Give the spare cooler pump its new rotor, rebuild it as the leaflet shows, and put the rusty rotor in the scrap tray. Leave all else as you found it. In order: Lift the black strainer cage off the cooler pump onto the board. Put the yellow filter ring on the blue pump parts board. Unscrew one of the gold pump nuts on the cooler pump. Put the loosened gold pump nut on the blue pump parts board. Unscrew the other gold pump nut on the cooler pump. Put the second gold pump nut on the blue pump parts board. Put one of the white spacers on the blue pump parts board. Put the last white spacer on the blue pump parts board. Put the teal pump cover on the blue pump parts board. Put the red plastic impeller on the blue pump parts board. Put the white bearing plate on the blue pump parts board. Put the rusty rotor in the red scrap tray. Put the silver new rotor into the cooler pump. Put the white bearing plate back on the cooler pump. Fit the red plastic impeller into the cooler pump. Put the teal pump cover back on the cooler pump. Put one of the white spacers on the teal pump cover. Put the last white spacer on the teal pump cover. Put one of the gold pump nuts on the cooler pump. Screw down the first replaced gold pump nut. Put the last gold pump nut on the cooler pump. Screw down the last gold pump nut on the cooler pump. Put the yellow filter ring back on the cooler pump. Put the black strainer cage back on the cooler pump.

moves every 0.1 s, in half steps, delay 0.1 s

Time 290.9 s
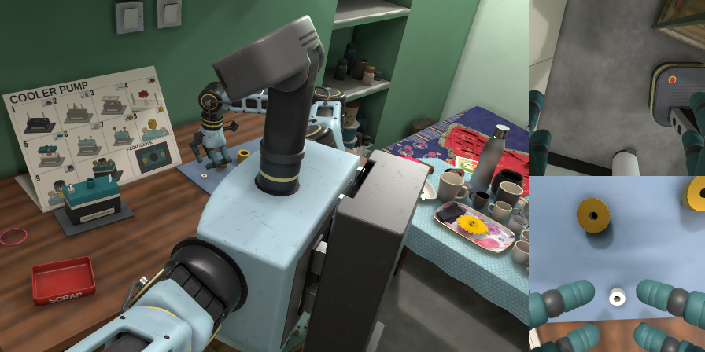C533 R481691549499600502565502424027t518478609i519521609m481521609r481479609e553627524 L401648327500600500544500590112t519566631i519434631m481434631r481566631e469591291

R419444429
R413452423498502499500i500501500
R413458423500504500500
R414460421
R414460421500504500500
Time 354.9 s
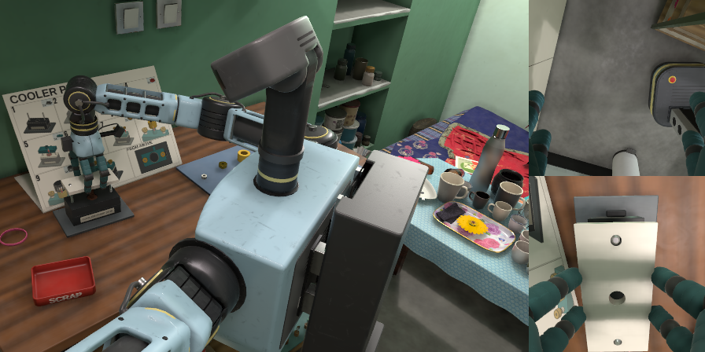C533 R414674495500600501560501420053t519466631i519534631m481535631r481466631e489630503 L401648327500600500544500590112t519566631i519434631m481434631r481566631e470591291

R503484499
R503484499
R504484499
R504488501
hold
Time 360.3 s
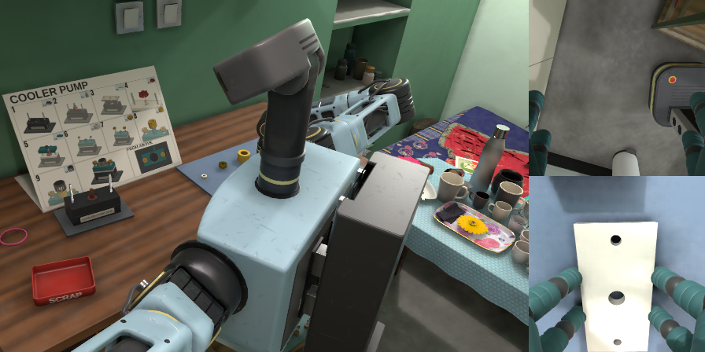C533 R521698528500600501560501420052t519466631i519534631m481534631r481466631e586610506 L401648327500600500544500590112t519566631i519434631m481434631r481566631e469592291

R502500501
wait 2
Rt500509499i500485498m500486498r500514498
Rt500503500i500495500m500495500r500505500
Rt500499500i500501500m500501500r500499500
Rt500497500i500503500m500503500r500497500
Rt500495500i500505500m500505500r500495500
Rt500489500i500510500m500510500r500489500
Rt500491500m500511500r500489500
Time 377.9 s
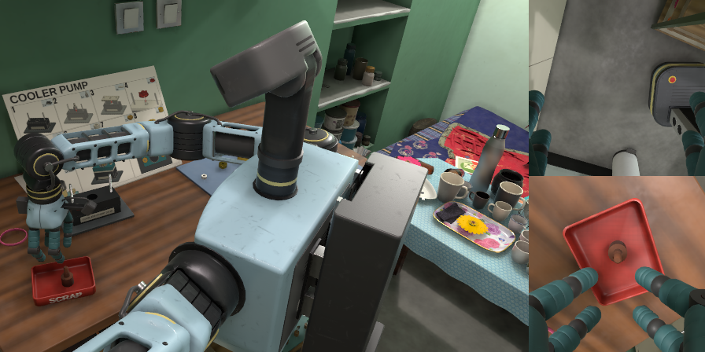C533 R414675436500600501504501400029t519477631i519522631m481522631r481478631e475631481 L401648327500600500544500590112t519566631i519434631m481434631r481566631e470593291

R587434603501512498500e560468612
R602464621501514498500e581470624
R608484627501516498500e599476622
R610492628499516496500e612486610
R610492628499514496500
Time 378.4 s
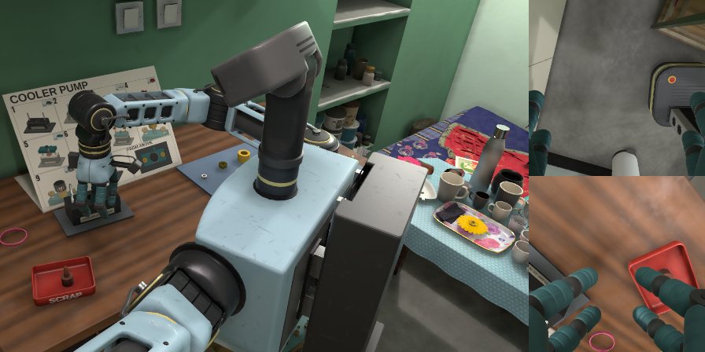C533 R434664459498600501495501400029t519477631i519522631m481522631r481478631e490623505 L401648327500600500544500590112t519566631i519434631m481434631r481566631e470593291

R610492628499514496500
R612492629501514496500
R612494629501516496500
R615494625501516496500
R617496624499516496500
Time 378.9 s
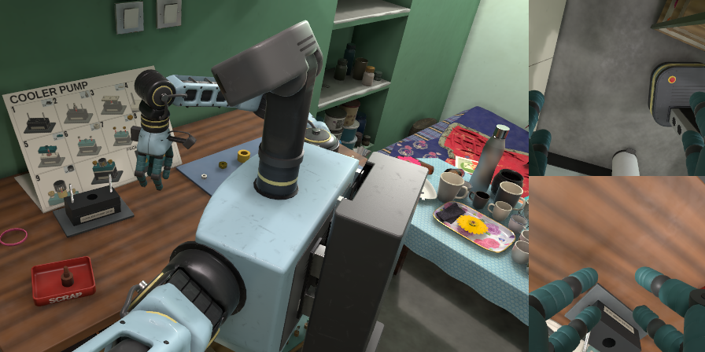C533 R458662487499600501484501401029t519477631i519522631m481522631r481478631e520623523 L401648327500600500544500590112t519566631i519434631m481434631r481566631e469593291

R619496620499514497500
R620496617501514498500
R623496614501514498500
R626498612501514496500
R629498609501512496500
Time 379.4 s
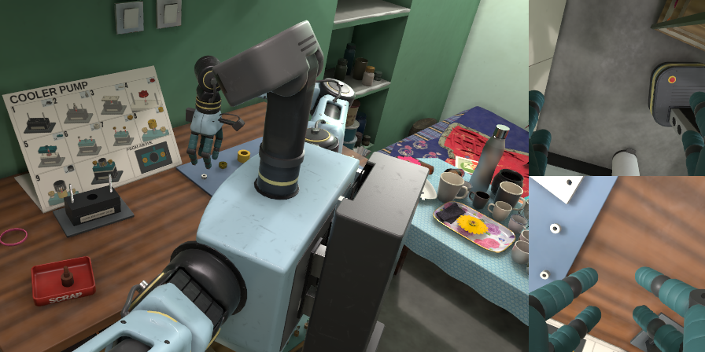C533 R484661513499600500473500404029t519477631i519522631m481522631r481478631e555621523 L401648327500600500544500590112t519566631i519434631m481434631r481566631e469593291

R632500606501512498500
R633502604503510499500e607490436
R634504602503510499500e590492436
R634504600503510499500e574494439
R637506597501510498500e562494444
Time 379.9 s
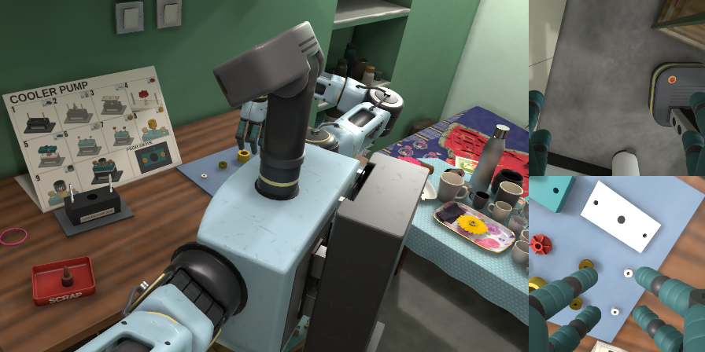C533 R513662536499600500465500406029t519477631i519522631m481522631r481478631e582619510 L401648327500600500544500590112t519566631i519434631m481434631r481566631e469593291

R641506594501508498500e550496450
R643504593501508496500e538496458
R646504592503508497500e529496466
R646504590503510497500e519496477
R645506587503510499500e508498490
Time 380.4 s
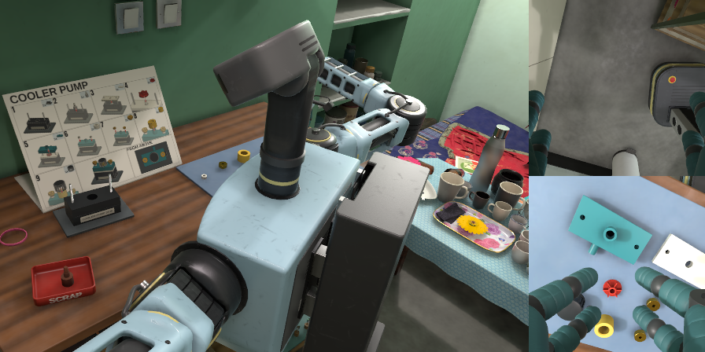C533 R543663557499600500459500409029t519477631i519522631m481522631r481478631e592618500 L401648327500600500544500590112t519566631i519434631m481434631r481566631e469593291

R645508587501510498500e497498501
R645506587503508497500e489498513 Le500498500
R642508584503508497500e478496526
R625528574503508497500e474504531 Le500494500
R600552559
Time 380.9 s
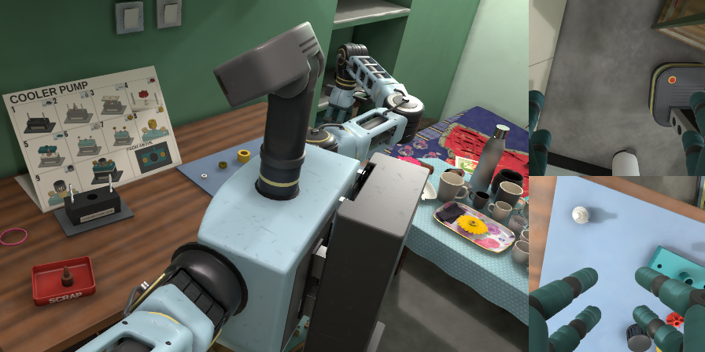C533 R572664574499600500454499411029t519477631i519522631m481522631r481478631e591617501 L401648327500600500544500590112t519566631i519434631m481434631r481566631e469593291

R561564537503504497500
R532564518
R511542504
hold
R503504499
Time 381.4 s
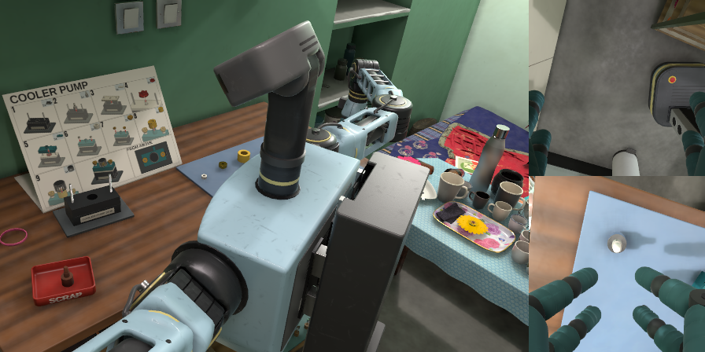C533 R585676582499600500451500413029t519477631i519522631m481522631r481478631e587620506 L402648327500600500544500590112t519566631i519434631m481434631r481566631e469593291

hold
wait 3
R499498497
hold
R499498497
hold
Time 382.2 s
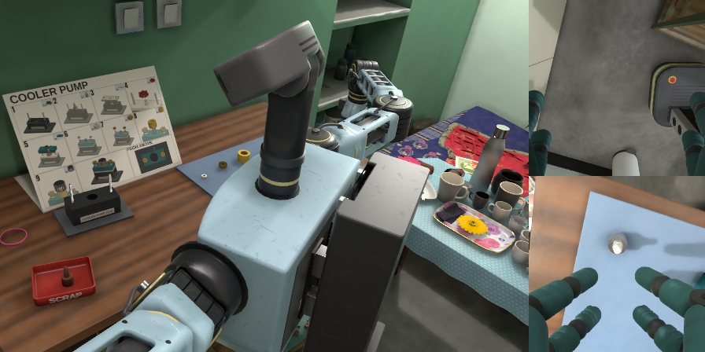C533 R585677582500600501451501413029t519477631i519522631m481522631r481478631e587620505 L402648327500600500544500590112t519566631i519434631m481434631r481566631e469593291

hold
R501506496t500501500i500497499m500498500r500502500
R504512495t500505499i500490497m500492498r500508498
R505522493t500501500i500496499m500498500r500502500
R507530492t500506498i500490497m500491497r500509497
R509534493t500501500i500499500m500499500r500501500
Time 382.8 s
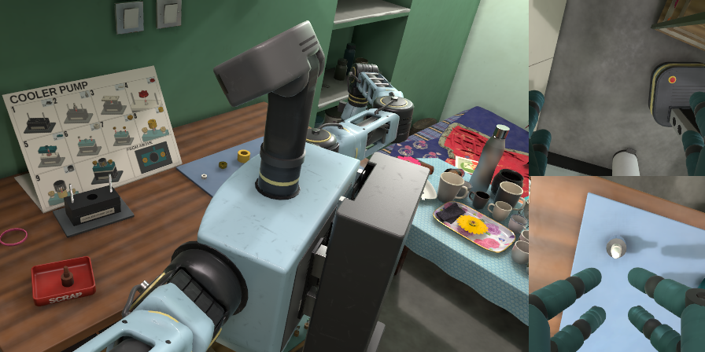C533 R586680581500600501451501413020t519480630i519517630m481517630r481482630e588620505 L402648327500600500544500590112t519566631i519434631m481434631r481566631e469593291

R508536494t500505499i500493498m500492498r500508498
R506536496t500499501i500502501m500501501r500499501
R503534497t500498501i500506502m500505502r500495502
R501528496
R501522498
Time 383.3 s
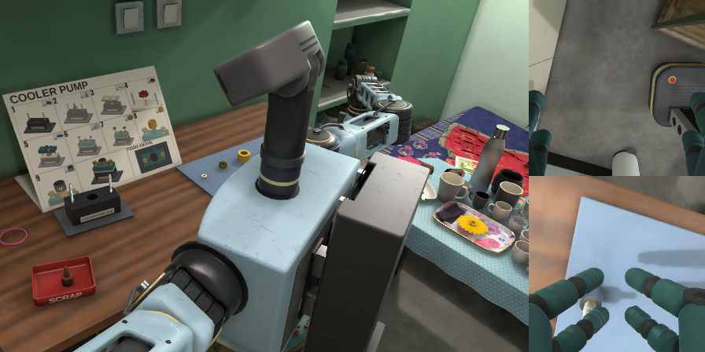C533 R587688580500600501451501413018t519482630i519516630m481516630r481484630e588622505 L402648327500600500544500590112t519566631i519434631m481434631r481566631e469593291

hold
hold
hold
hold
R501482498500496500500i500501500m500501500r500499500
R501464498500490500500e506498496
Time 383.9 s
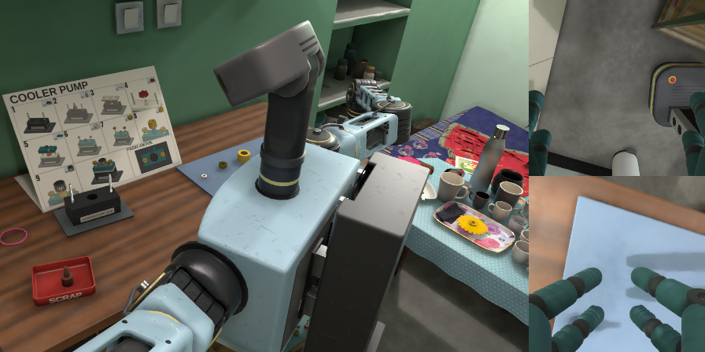C533 R587690580500600501451501413022t519481631i519519631m481519631r481481631e588622505 L402648327500600500544500590112t519566631i519434631m481434631r481566631e469593291

R497446503500482500500e501496498
R493438508500474500500
R492452510501466498500
R493472508501462498500
R494490504500460500500
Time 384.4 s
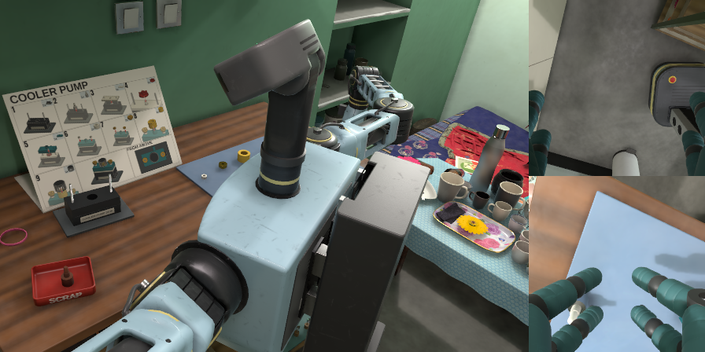C533 R586680582500600501465501406023t519481631i519520631m481520631r481480631e588621505 L402648327500600500544500590112t519566631i519434631m481434631r481566631e469592291

R494496504500458500500
R495498507500458500500
R495496507500458500500
R493498508500460500500
R493498508500460500500
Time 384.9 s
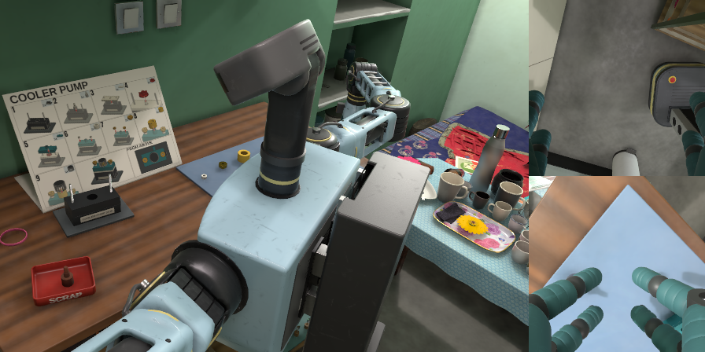C533 R585678583500600501496501400023t519481631i519520631m481520631r481480631e586620507 L402648327500600500544500590112t519566631i519434631m481434631r481566631e469592291

R492498510500460500500
R494498511501458498500
R492500510503458499500e490508509
R492500510502458501500 Le500504500
R492500510500460500500
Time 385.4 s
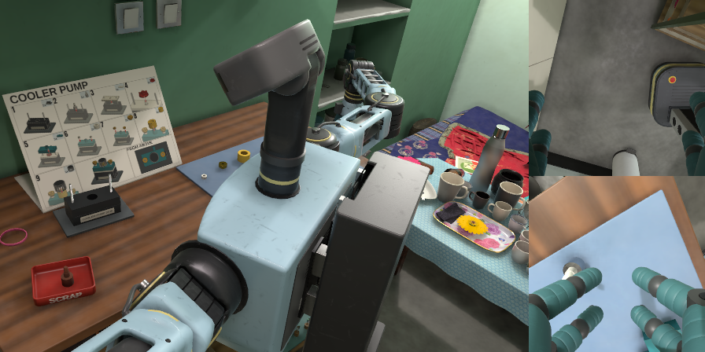C533 R583678586500600501528501404023t519481631i519520631m481520631r481480631e583620509 L401648327500600500544500590112t519566631i519434631m481434631r481566631e469593291

R492498510500460500500
R492500510500460500500
R492500510500458500500
R492500510500458500500
R492500510502458501500
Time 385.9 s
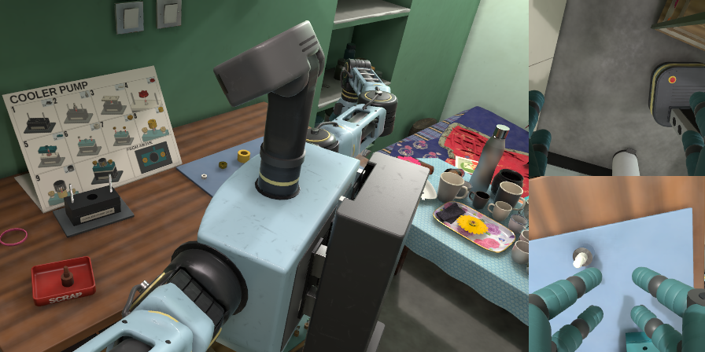C533 R581679589499600500557501418023t519481631i519520631m481520631r481480631e580620512 L401648327500600500544500590112t519566631i519434631m481434631r481566631e469593291

R492500510502460501500
R494500511503460499500
R495500509501460498500
R493500508501458498500
R494500506500458500500
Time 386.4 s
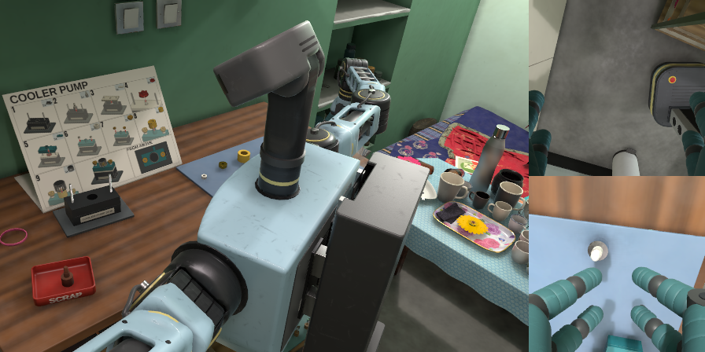C533 R579679591499600501580501440023t519481631i519520631m481520631r481480631e576621514 L401648327500600500544500590112t519566631i519434631m481434631r481566631e469593291

R494500506500460500500
R496500505500462500500
R499502504500466500500
R498512506500476500500
R495522507
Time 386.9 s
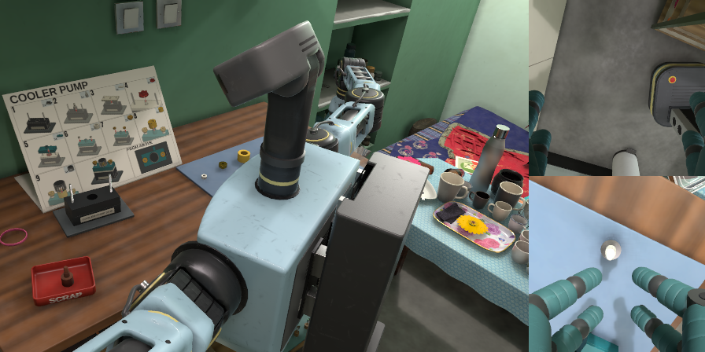C533 R578679593499600500594501467023t519481631i519520631m481520631r481480631e573621516 L401648327500600500544500590112t519566631i519434631m481434631r481566631e469593291

R495520507
hold
hold
hold
R501504498
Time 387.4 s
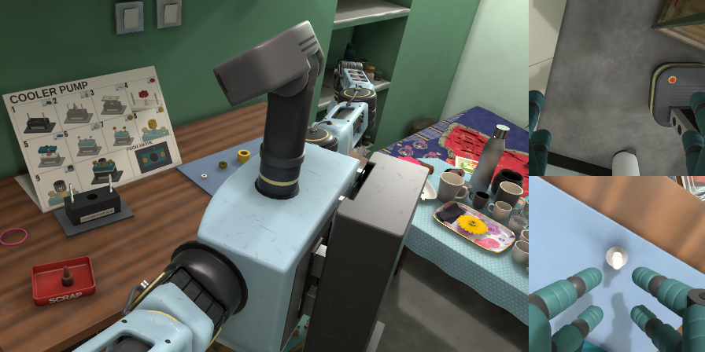C533 R577683594499600500596501472023t519481631i519520631m481520631r481480631e570622518 L401648327500600500544500590112t519566631i519434631m481434631r481566631e469593291

R501510498
R501516498
R501520498
R503524499
R503524499
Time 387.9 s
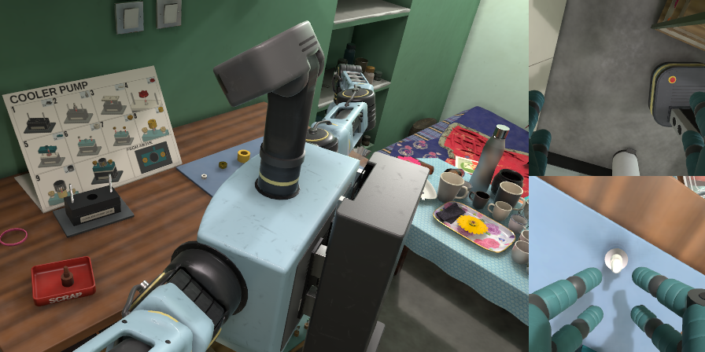C533 R577686594500600500596500472023t519481631i519520631m481520631r481480631e570623518 L401648327500600500544500590112t519566631i519434631m481434631r481566631e469593291

R503520499
R501514498
R501508498
hold
hold
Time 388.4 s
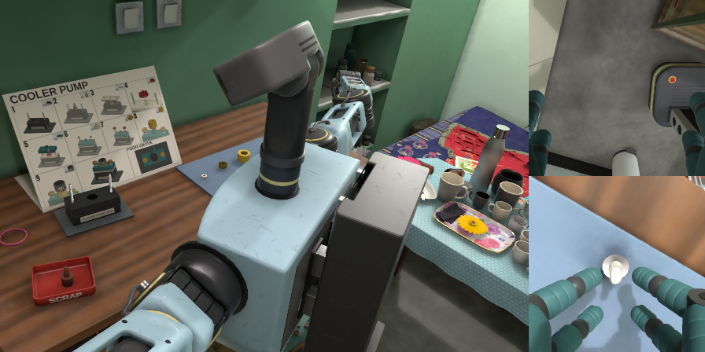C533 R577690594500600500596500472023t519481631i519520631m481520631r481480631e568624519 L401648327500600500544500590112t519566631i519434631m481434631r481566631e469593291

hold
Rt500504500i500495500m500495500r500505500
R498498499
Rt500504500m500495500r500505500
Rt500504500i500495500m500495500r500505500
Rt500504500i500495500m500495500r500505500
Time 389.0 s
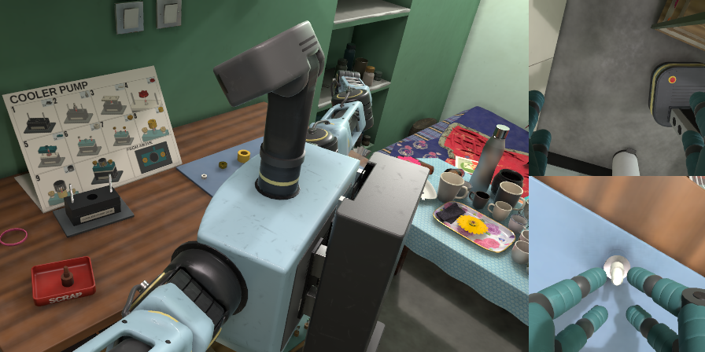C533 R577690594500600500596500472015t519485631i519516631m481515631r481485631e568624519 L401648327500600500544500590112t519566631i519434631m481434631r481566631e469593291

Rt500504500m500495500r500505500
Rt500504500i500495500m500495500r500505500
Rt500504500i500495500m500495500r500505500
Rt500499500i500501500m500495500r500505500
Rt500501500i500498499m500497500r500503500
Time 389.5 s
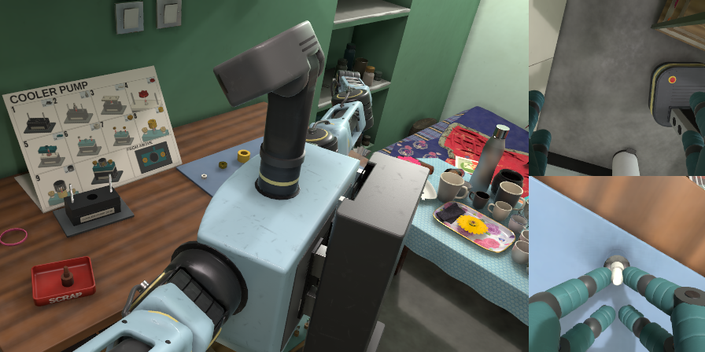C533 R577690594500600500596500472006t519489631i519511632m481508631r481492631e568624519 L401648327500600500544500590112t519566631i519434631m481434631r481566631e469593291

Rt500504498i500492496m500494497r500505497
Rt500509497i500486494m500489494r500511494
Rt500511495i500482492m500485492r500515492
hold
hold
R501494498
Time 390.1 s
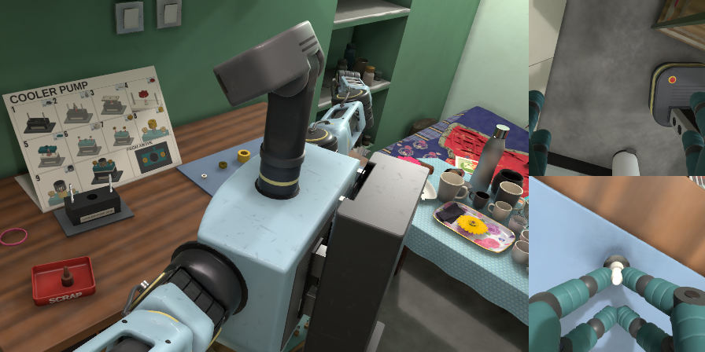C533 R577690594500600500596500472004t519490630i519510631m481505630r481494630e568624519 L401648327500600500544500590112t519566631i519434631m481434631r481566631e469593291

R501490498
R501484498
R501480498
R501484498
hold
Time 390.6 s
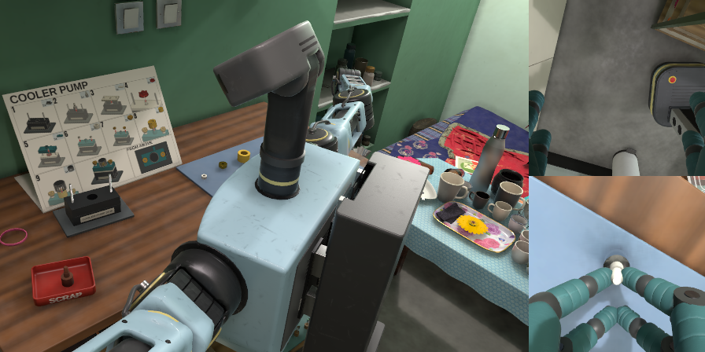C533 R577688595499600500596501472004t519490630i519510631m481505630r481494630e569623519 L401648327500600500544500590112t519566631i519434631m481434631r481566631e469593291

hold
Rt500507497i500488495m500491495r500509495
Rt500504499i500493498m500495498r500505498
R501494498
R501482496i500492497
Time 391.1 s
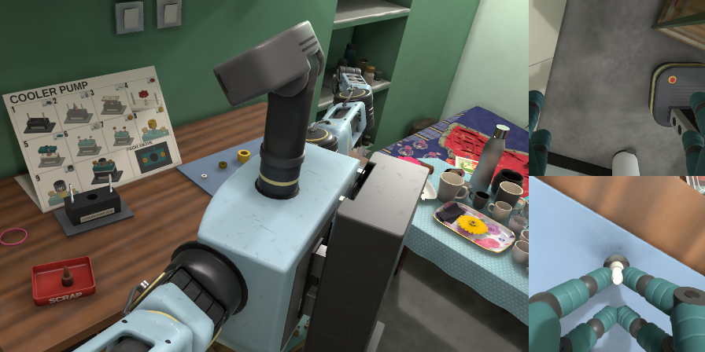C533 R577687595500600500596500472005t519490631i519511631m481506630r481494630e569623519 L401648327500600500544500590112t519566631i519434631m481434631r481566631e469593291

R499464496
R498440493
R491422488
R473422480502508501500t500506498i500490496m500493497r500507497
R454434469500518500500t500507497i500489495m500491496r500509496
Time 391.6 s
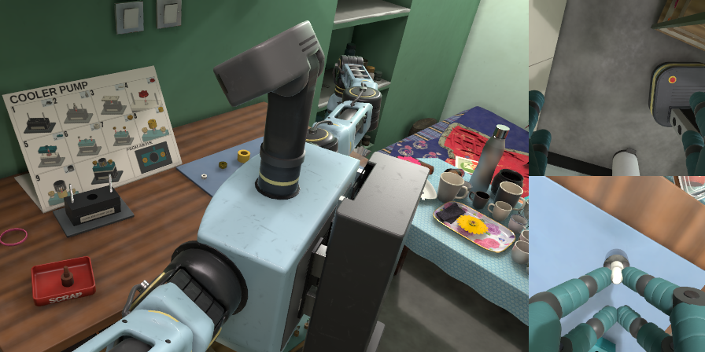C533 R576676593499600500596501471005t519490631i519510631m481506631r481494630e572621517 L401648327500600500544500590112t519566631i519434631m481434631r481566631e469593291

R429454456500526500500t500508496i500487494m500490495r500510495
R407470446499532502500t500509496i500485493m500488494r500512494
R396480440499536502500t500510496i500484493m500487493r500513493e531498477
R390484438499538502500t500510496i500483492m500486493r500514493
R390486438497538501500
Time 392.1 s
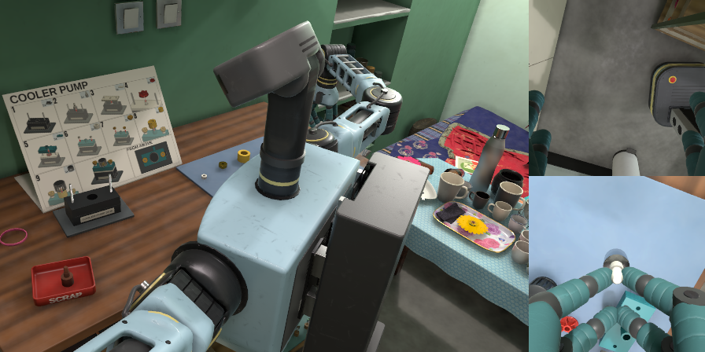C533 R558668584500600502587501451003t518491631i519510631m481505630r481494630e581618511 L401648327500600500544500590112t519566631i519434631m481434631r481566631e469593291

R390486438497538501500
R392486440497538503500
R394486441499538504500
R394486441499536502500
R392488439497536501500
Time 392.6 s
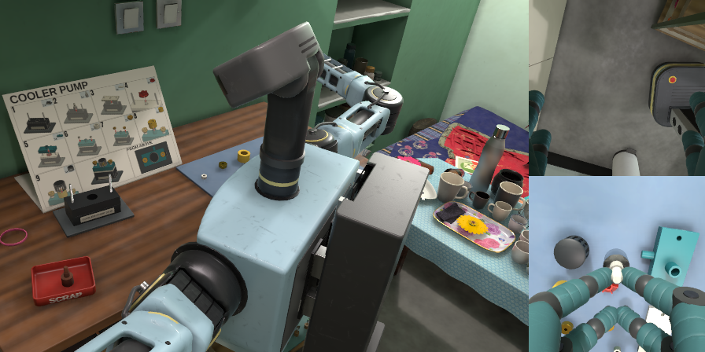C533 R536665572500600502572501430003t518491631i519510631m481505630r481494630e582618510 L401648327500600500544500590112t519566631i519434631m481434631r481566631e469593291

R390488438497538501500
R392488439497538501500
R393488437499538502500
R393488437499538502500
R395488437499538502500
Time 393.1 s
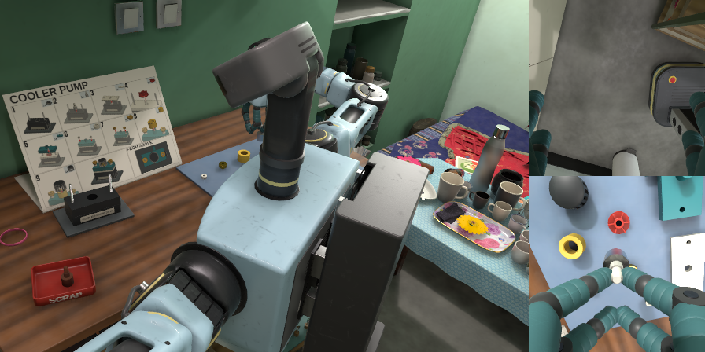C533 R510662558500600502546501411003t518491631i519510631m481505630r481494630e574619516 L401648327500600500544500590112t519566631i519434631m481434631r481566631e469593291

R395488437499538502500
R396488435499536502500
R397488436499534502500e423510526
R397490436499530502500e418506522 Le499494502
R397492436499528502500
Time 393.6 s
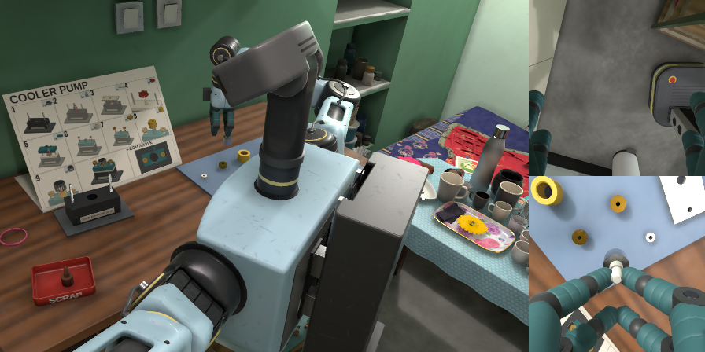C533 R486660544501600501519501402003t518491631i519510631m481505630r481494630e559622523 L401648327500600500544500590112t519566631i519434631m481434631r481566631e469593291

R398494434499528502500
R401494433499528502500
R401494433499528502500
R398494434499526502500
R399494432499526502500
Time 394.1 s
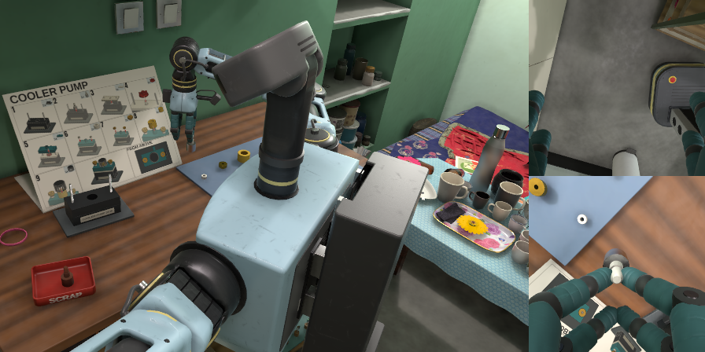C533 R463659530501600501498501400003t518491631i519510631m481505630r481494630e538623525 L401648327500600500544500590112t519566631i519434631m481434631r481566631e469592291

R399494432499528502500
R401494431499528502500
R401494433499528502500e399490467
R401496433501528503500 Le496506499
R401496433501528503500
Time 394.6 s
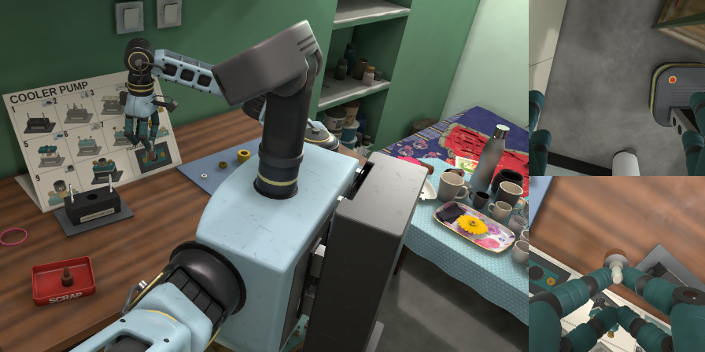C533 R439658515501600500476501403003t518491631i519510631m481505630r481494630e515623521 L401648327500600500544500590112t519566631i519434631m481434631r481566631e470592291

R401496433501528503500
R401496433501526503500
R404502436501528503500
R413512441501526503500
R440540460499518502500
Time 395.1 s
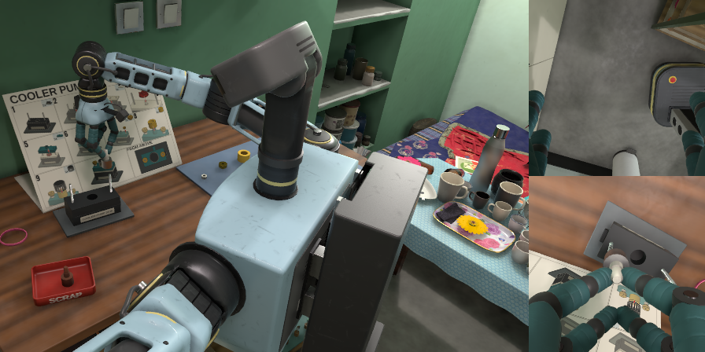C533 R416657501501600501456501410003t518491631i519510631m481505630r481494630e492620507 L401648327500600500544500590112t519566631i519434631m481434631r481566631e470593291

R468564478
R489570494
R499560502
R503536503
hold
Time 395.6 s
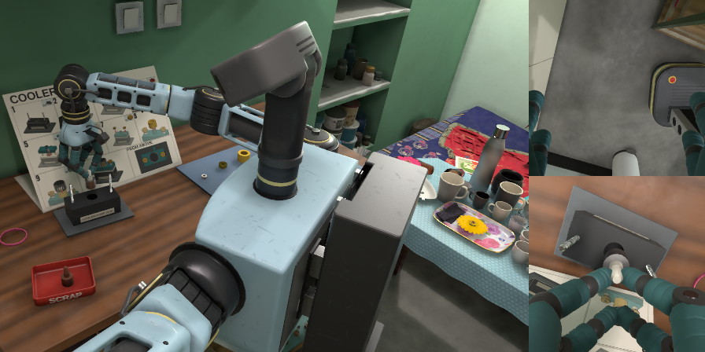C533 R410670496501600500451501413003t518491631i519510631m481505630r481494630e485624500 L401648327500600500544500590112t519566631i519434631m481434631r481566631e470593291

Rt500506498i500488495m500491496r500509496
R504500501t500504499i500493497m500495498r500505498
hold
hold
Rt500505498
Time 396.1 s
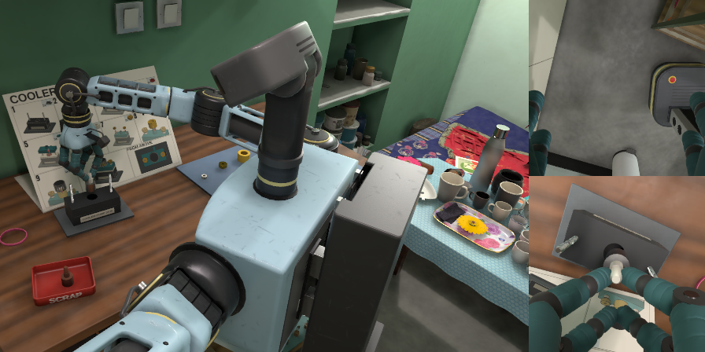C533 R410671496500600501451501413004t518490631i519510631m481506631r481494630e486625500 L401648327500600500544500590112t519566631i519434631m481434631r481566631e470593291

R504498501
R506498502
hold
hold
hold
R504504501
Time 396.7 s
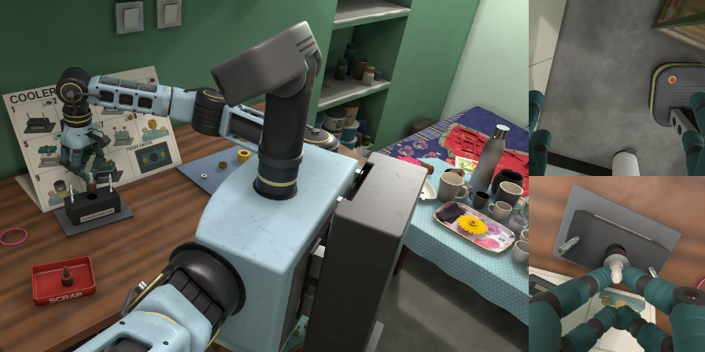C533 R410671497500600501451501413004t518490631i519510631m481506631r481494630e486625501 L401648327500600500544500590112t519566631i519434631m481434631r481566631e470593291

R504510501
R503514503
R501516503
R501516503
R502514501
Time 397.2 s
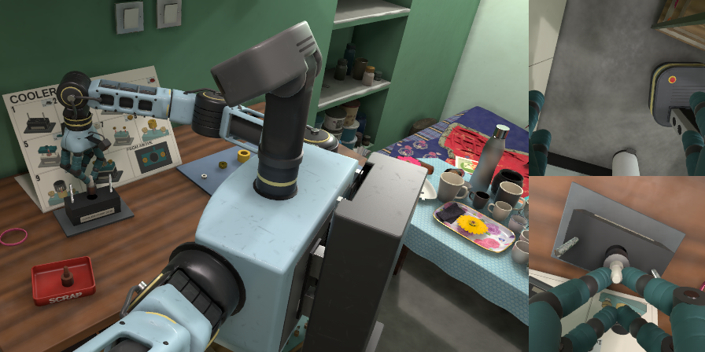C533 R410674497500600501451501413004t518490631i519510631m481506631r481494630e486626501 L401648327500600500544500590112t519566631i519434631m481434631r481566631e470593291

hold
R504504501
hold
hold
hold
hold
